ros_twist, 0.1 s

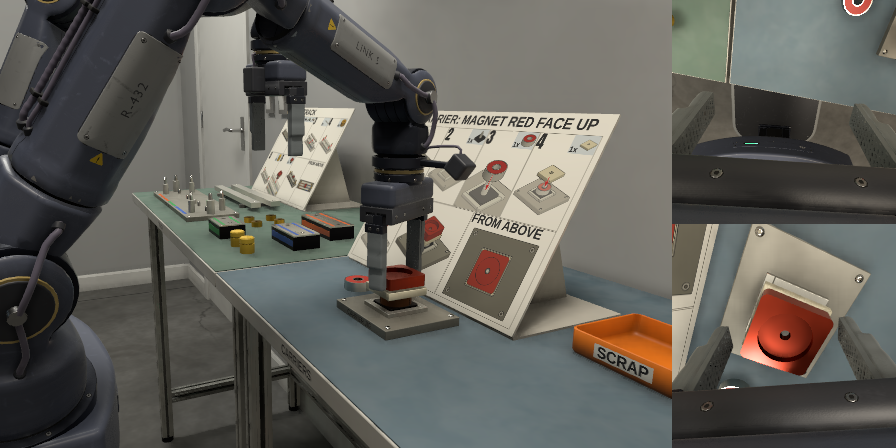R 504 -229 61, 0 0 -100, -93 -37 0, 86. L 446 -5 214, 0 0 -100, 0 -100 0, 110. Camera 36 -797 275, 54 82 -20, 84 -55 1

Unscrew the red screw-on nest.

right_twist: {linear: {x: -0.001, y: -0.001, z: 0.008}, angular: {x: 0.05, y: -0.04, z: -1.91}}
right_gripper: {position: 0.086}
left_twist: {linear: {x: 0.000, y: 0.000, z: 0.000}, angular: {x: 0.00, y: 0.00, z: 0.00}}
left_gripper: {position: 0.110}
